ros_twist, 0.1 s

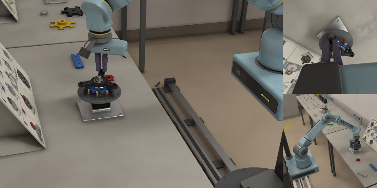R 662 -27 115, 0 0 -100, -89 46 0, 7. Base. Camera 921 1212 743, -26 -83 -49, -96 29 2

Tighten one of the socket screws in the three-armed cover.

twist: {linear: {x: -0.002, y: -0.005, z: 0.000}, angular: {x: 0.00, y: 0.00, z: -1.40}}
gripper: {position: 0.005}
cmd_vel: {linear: {x: 0.000, y: 0.000}, angular: {z: 0.00}}
